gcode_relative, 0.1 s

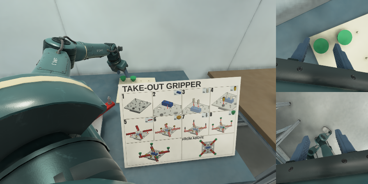R 309 -421 167, 0 0 -100, -68 -73 0, 60. L 483 689 59, 40 12 -91, 30 -96 0, 56. Base. Head 50 40. Camera 84 65 524, 49 59 -64, 76 -64 0

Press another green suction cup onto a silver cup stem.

T2 G91 G1 X0.3 Y-1.0 Z-7.9
